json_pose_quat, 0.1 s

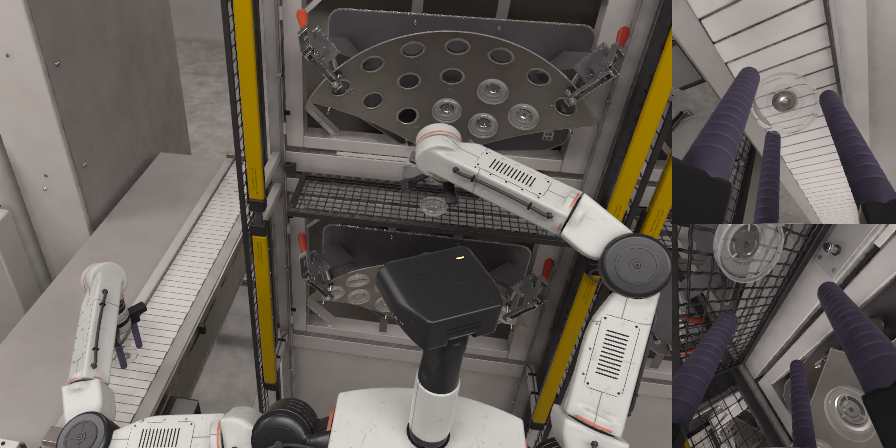R 647 -15 532, 71 -18 -68, 30 95 6, 83. L 389 750 80, 0 0 -100, 12 99 0, 64. Camera -524 74 1236, 80 12 -59, 16 -99 2
{"right": {"position": [0.647, -0.015, 0.532], "rotation": [0.398, 0.153, 0.904, -0.034], "gripper": 0.083}, "left": {"position": [0.389, 0.750, 0.080], "rotation": [0.001, -0.062, -0.998, 0.000], "gripper": 0.064}}

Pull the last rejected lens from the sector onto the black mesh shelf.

{"right": {"position": [0.650, -0.024, 0.544], "rotation": [0.469, 0.132, 0.872, -0.047]}, "left": {"gripper": 0.047}}
